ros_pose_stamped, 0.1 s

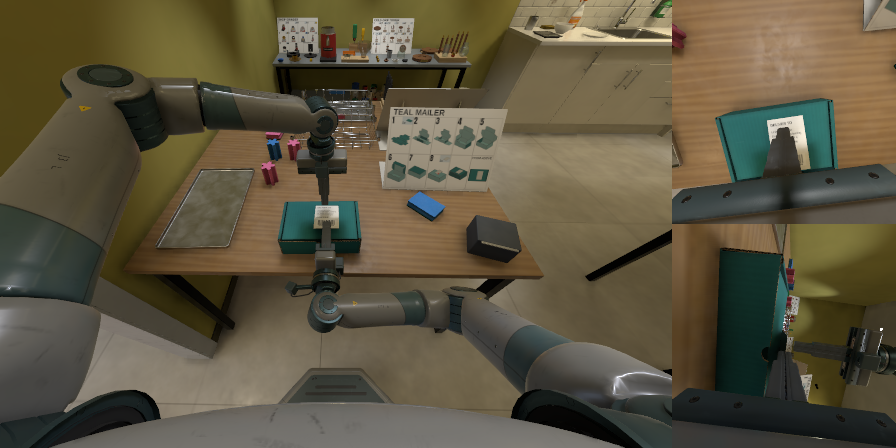R 556 27 879, 100 1 -8, 8 0 100, 0. L 640 34 908, 1 -1 -100, 1 -100 1, 0. Base. Head 0 50. Camera 133 0 1401, 64 0 -77, 0 -100 0
right_pose: {position: {x: 0.5561, y: 0.0272, z: 0.8795}, orientation: {x: 0.517, y: 0.521, z: 0.485, w: 0.476}}
right_gripper: {position: 0.0003}
left_pose: {position: {x: 0.6401, y: 0.0341, z: 0.9082}, orientation: {x: 1.000, y: 0.004, z: 0.004, w: 0.006}}
left_gripper: {position: 0.0000}
base: {forward: 0.0000, left: 0.0000, turn_left: 0.000}
head: {pan: -0.001, tilt: 0.873}

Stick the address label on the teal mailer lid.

right_pose: {position: {x: 0.5561, y: 0.0273, z: 0.8744}, orientation: {x: 0.531, y: 0.540, z: 0.464, w: 0.459}}
right_gripper: {position: 0.0000}
left_pose: {position: {x: 0.6391, y: 0.0330, z: 0.8972}, orientation: {x: 1.000, y: 0.004, z: 0.001, w: 0.002}}
